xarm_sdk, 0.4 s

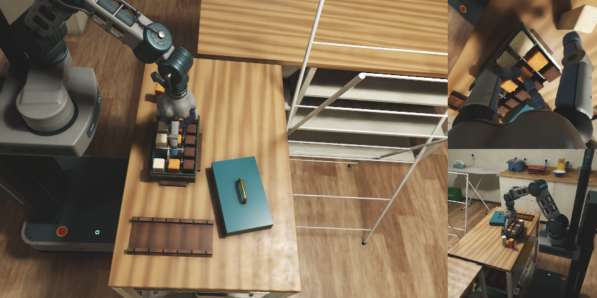R 434 4 98, -1 -1 -100, 100 -2 -1, 13, tips 0 -16 157, 102 0 154, 0 17 157, -102 0 154. Base. Camera 492 -594 1011, 9 49 -87, 100 0 10
arm.set_servo_cartesian([433.8, 4.1, 98.0, -179.6, 0.4, 88.7])
arm.set_gripper_position(71)
arm.move_thumb(0.0, -15.7, 157.4)
arm.move_index(101.9, 0.0, 153.8)
arm.move_middle(0.0, 16.7, 157.4)
arm.move_ring(-101.5, 0.0, 153.6)
base.move(0.0, 0.0, 0.0)

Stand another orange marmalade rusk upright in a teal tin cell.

arm.set_servo_cartesian([433.9, 4.2, 96.8, -179.6, 0.4, 88.8])
arm.set_gripper_position(118)
arm.move_thumb(0.0, -21.2, 157.3)
arm.move_index(122.3, 0.0, 139.5)
arm.move_middle(0.0, 21.0, 157.2)
arm.move_ring(-124.5, 0.0, 138.3)
base.move(-0.1, 0.0, 0.0)
